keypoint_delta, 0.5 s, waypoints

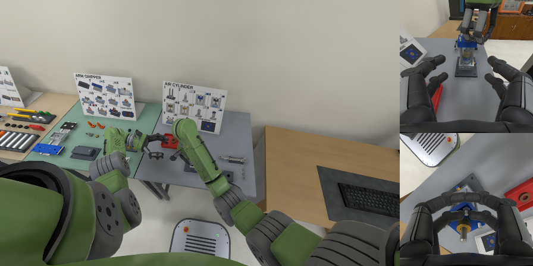R -57 682 327, 0 100 0, -73 0 69, 0, tips 19 -5 129, 18 4 129, -18 12 130, -18 -12 131. L -192 671 387, 96 26 -14, -14 0 -99, 72, tips 18 44 147, 18 -44 147, -18 -43 147, -18 44 146. Base. Camera 830, 0 81 59, 100 0 0

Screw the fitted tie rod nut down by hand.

R493500510490500495514500507t499517486i500473475m500470475r500531474 L500500500500500505499500496t500500500i500500500m500500500r500500501 B500500500
